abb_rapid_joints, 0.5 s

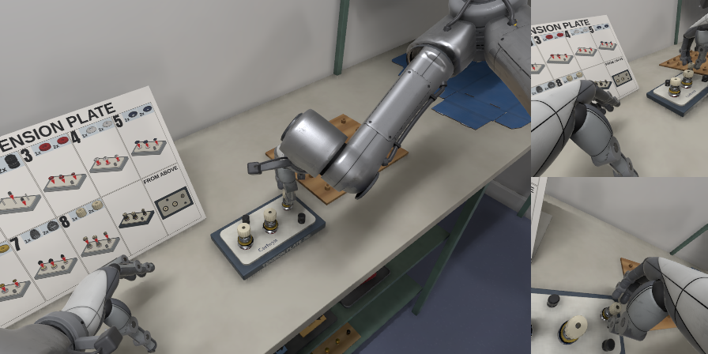R joints 87 62 -100 137 51 -91 134, 558 -206 79, 0 0 -100, 82 -57 0, 30, tips 15 27 134, 26 74 135, 7 74 135, -11 43 71. L joints 63 75 -72 117 -106 26 -133, 532 127 78, -6 -46 -89, -91 40 -15, 104, tips 9 10 133, 25 -112 135, 6 -113 135, -11 -113 131. Torso joints 681. Base. Camera 189 160 601, 56 -47 -68, -67 -74 -4
T_ROB_R: MoveAbsJ [87.4,62.0,-99.7,137.1,50.9,-91.2,134.0], vmax, fine, tool0;
T_ROB_R: g_MoveTo 30.5;
T_ROB_R: Set_thumb [14.7,27.1,133.9];
T_ROB_R: Set_index [25.5,73.6,135.4];
T_ROB_R: Set_middle [7.1,74.0,134.9];
T_ROB_R: Set_ring [-10.6,43.3,71.1];
T_ROB_L: MoveAbsJ [62.6,74.8,-72.4,117.1,-106.4,25.8,-133.4], vmax, fine, tool0;
T_ROB_L: g_MoveTo 103.7;
T_ROB_L: Set_thumb [8.8,9.9,133.1];
T_ROB_L: Set_index [24.9,-112.5,134.8];
T_ROB_L: Set_middle [6.5,-112.6,135.3];
T_ROB_L: Set_ring [-11.4,-113.3,131.3];
Set_torso [681.0];
Set_base [0.0,0.0,0.0];

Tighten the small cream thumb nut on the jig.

T_ROB_R: MoveAbsJ [92.7,66.5,-96.7,139.1,57.4,-90.9,129.5], vmax, fine, tool0;
T_ROB_R: g_MoveTo 46.0;
T_ROB_R: Set_thumb [13.7,17.9,133.9];
T_ROB_R: Set_index [25.5,83.1,135.4];
T_ROB_R: Set_middle [7.1,83.4,134.9];
T_ROB_R: Set_ring [-10.6,43.0,71.1];
T_ROB_L: MoveAbsJ [62.7,74.9,-72.3,117.2,-106.3,25.8,-133.4], vmax, fine, tool0;
